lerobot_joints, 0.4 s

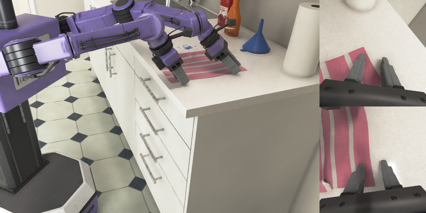R joints 111 -2 80 47 90 76 -18, 656 101 929, 37 38 -85, 71 -70 0, 39. L joints 112 21 65 47 -77 -63 -121, 804 260 929, 72 15 -68, 19 -98 0, 36. Torso joints 538. Camera 920 -715 1360, -32 78 -54, 92 40 3
{"right_j1.pos": 111.4, "right_j2.pos": -1.9, "right_j3.pos": 79.7, "right_j4.pos": 47.2, "right_j5.pos": 89.9, "right_j6.pos": 76.3, "right_j7.pos": -17.7, "right_grip.pos": 41, "left_j1.pos": 111.6, "left_j2.pos": 21.5, "left_j3.pos": 64.9, "left_j4.pos": 46.9, "left_j5.pos": -76.9, "left_j6.pos": -62.7, "left_j7.pos": -121.1, "left_grip.pos": 38, "t1.pos": 538.3}

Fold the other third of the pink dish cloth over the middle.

{"right_j1.pos": 111.6, "right_j2.pos": -2.0, "right_j3.pos": 79.6, "right_j4.pos": 49.4, "right_j5.pos": 89.4, "right_j6.pos": 75.2, "right_j7.pos": -15.0, "right_grip.pos": 32, "left_j1.pos": 111.6, "left_j2.pos": 23.2, "left_j3.pos": 64.8, "left_j4.pos": 47.6, "left_j5.pos": -76.4, "left_j6.pos": -62.2, "left_j7.pos": -122.4, "left_grip.pos": 30, "t1.pos": 537.7}
